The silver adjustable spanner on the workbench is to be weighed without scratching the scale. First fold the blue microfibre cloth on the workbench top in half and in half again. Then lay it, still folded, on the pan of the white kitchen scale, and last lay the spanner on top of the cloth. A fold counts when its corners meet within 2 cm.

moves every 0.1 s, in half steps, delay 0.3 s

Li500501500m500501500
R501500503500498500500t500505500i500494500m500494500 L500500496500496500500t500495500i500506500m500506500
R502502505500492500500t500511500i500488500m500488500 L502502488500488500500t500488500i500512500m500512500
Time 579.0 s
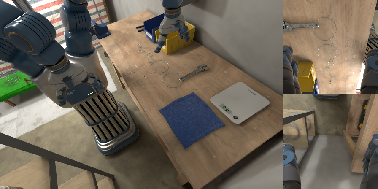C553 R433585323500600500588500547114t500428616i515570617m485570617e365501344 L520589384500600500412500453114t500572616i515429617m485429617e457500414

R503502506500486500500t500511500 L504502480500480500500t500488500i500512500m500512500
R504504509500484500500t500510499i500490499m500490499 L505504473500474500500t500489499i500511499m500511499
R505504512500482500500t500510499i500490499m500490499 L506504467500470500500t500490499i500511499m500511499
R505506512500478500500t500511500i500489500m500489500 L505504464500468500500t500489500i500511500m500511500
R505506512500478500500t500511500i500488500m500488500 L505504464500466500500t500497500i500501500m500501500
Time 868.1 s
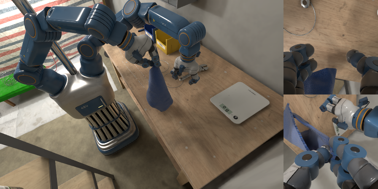C553 R500583350564576504576435506000t500493616i518506619m483507619e395553381 L534624362500600500572501430049t500537616i515465617m485465617e483569420

hold
hold
hold
hold
hold
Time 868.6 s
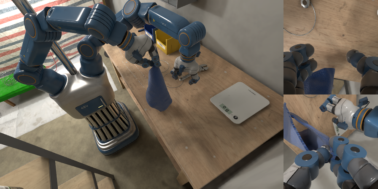C553 R500583350564576504576435506000t500493616i518506619m483507619e395553381 L534624362500600500572501430049t500537616i515465617m485465617e483569420

hold
hold
hold
hold
hold
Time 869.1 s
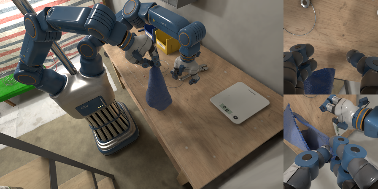C553 R500583350564576504576435506000t500493616i518506619m483507619e395553381 L534624362500600500572501430049t500537616i515465617m485465617e483569420

hold
hold
hold
hold
hold
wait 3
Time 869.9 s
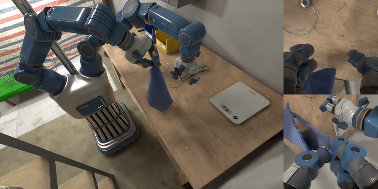C553 R500583350564576504576435506000t500493616i518506619m483507619e395553381 L534624362500600500572501430049t500537616i515465617m485465617e483569420

L496498507494500503500t500496500i500503500m500504500
R500500500 L493494514488500510500t500494500i500509500m500505500
R499502502 L490492524483498516500i500505500m500505500e504506540
R499504502 L487492529478498520500t500494500i500505500m500505500e503510549
R500504500 L485492533475498521500t500494500i500505500m500505500e502508553
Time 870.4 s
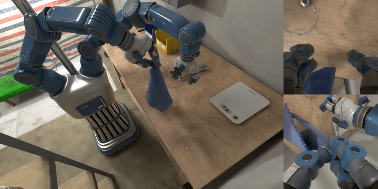C553 R500583350564576504576435506000t500493616i518506619m483507619e395553381 L533623364496600496572500430045t500534616i515467617m485467618e483569423

R500504500 L483488532474496523500t500499500i500501500m500501500e498508555
R500504500 L482488529474496523500t500495498i500504499m500504499
R499504502 L481492528474496524500t500498500i500502500m500503500
R499504502 L477494526474498524500t500496499i500503499m500503499
R500504500 L474494523474498523500t500493497i500505498m500505498e500530552
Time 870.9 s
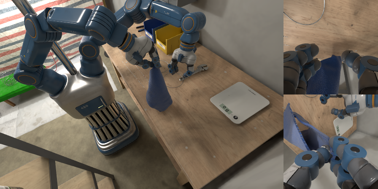C553 R500585350564576504576435506000t500493616i518506619m483507619e395553381 L529621372478594474574499433034t500529616i515472617m485472617e483571437

R498504499 L471494516474496523500t500501500i500501500m500501500e501540555
R498506499 L467496515474496524500t500502501e502550556
R499504502 L463498510472498524500e501554555
R499506502 L459500505473498522500e497558553
R500506500 L456500502474496523500e493564553
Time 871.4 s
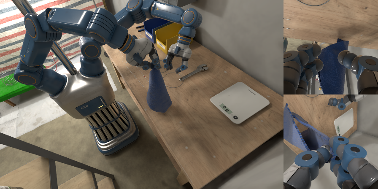C553 R500586350564576504576435506000t500493616i518506619m483507619e395553381 L522619377460578451576499436027t500525615i515475617m485475617e483580452

R500506500 L455500499474496523500e494570546
R500506500 L458500498474498520500e493574539
R499504502 L462500500477498517500e489568535
R498504499 L470500500483498516500e489554526
L479498500487500511500e495542513
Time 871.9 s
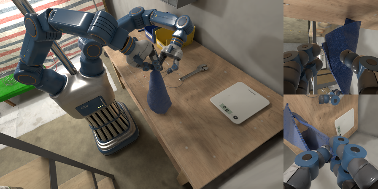C553 R500588350564576504576435506000t500493616i518506619m483507619e395553382 L510619378448554433578499438029t500527616i515475617m485475617e481597466

Le497522505
hold
hold
hold
hold
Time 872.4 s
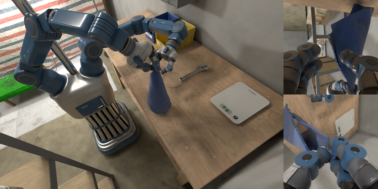C553 R500589350564576504576435506000t500493616i518506619m483507619e395553382 L505619378445543428579499439029t500527616i515475617m485475617e479606469

L491506495502496505500e499514502
L485514490504494514500e499522502
R499500502 L480518487506492519500e495532504
L475520482507490522500e493544505
L474520482508490520500e495542502
L474520482507492517500e495532502
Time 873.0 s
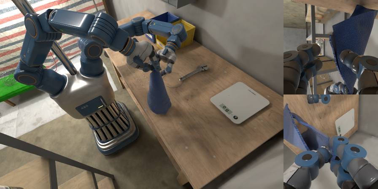C553 R499589350564576504576436506000t500493616i518506619m483507619e395553382 L503622376444540428581508442029t500527616i515475617m485475617e479611470

L477514479503494511500
L481510481501496507500
L482506482
L482504482
L484502483
